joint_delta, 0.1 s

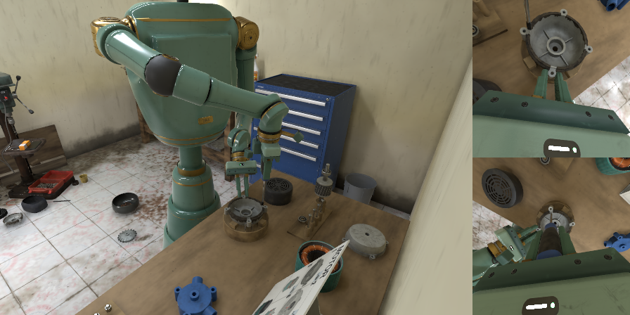R joints 82 -1 -109 71 116 -81 34, 418 53 231, -9 4 -100, 88 -47 -10, 29. L joints -11 15 -41 105 5 -55 35, 312 49 84, 57 -30 -77, -47 -88 0, 15. Torso joints 518. Base. Camera 971 -456 676, -72 52 -47, 58 82 1

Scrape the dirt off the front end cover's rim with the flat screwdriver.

R488504512473517495467490 L500501500500501500500485
